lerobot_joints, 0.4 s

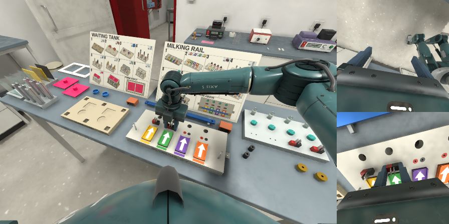R joints 90 15 -102 90 -90 78 97, 450 -11 45, 0 0 -100, -37 -93 0, 31. L joints 94 115 -72 127 -78 108 2, 218 471 206, 0 0 -100, -19 -98 0, 110. Torso joints 404. Base. Head 0 45. Camera 111 0 474, 70 0 -71, 0 -100 0
{"right_j1.pos": 90.2, "right_j2.pos": 15.0, "right_j3.pos": -102.2, "right_j4.pos": 90.1, "right_j5.pos": -89.8, "right_j6.pos": 77.7, "right_j7.pos": 96.7, "right_grip.pos": 28, "left_j1.pos": 94.0, "left_j2.pos": 114.7, "left_j3.pos": -72.3, "left_j4.pos": 126.7, "left_j5.pos": -78.3, "left_j6.pos": 108.3, "left_j7.pos": 2.5, "left_grip.pos": 100, "t1.pos": 403.8, "forward.pos": 0.0, "left.pos": 0.0, "turn_left.pos": 0.0, "pan.pos": -0.1, "tilt.pos": 45.3}

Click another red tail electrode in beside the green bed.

{"right_j1.pos": 90.5, "right_j2.pos": 15.2, "right_j3.pos": -102.0, "right_j4.pos": 90.5, "right_j5.pos": -89.7, "right_j6.pos": 77.9, "right_j7.pos": 96.9, "right_grip.pos": 37, "left_j1.pos": 94.0, "left_j2.pos": 114.8, "left_j3.pos": -72.3, "left_j4.pos": 126.7, "left_j5.pos": -78.3, "left_j6.pos": 108.3, "left_j7.pos": 2.5, "left_grip.pos": 100, "t1.pos": 403.8, "forward.pos": 0.0, "left.pos": 0.0, "turn_left.pos": 0.0, "pan.pos": -0.1, "tilt.pos": 45.3}
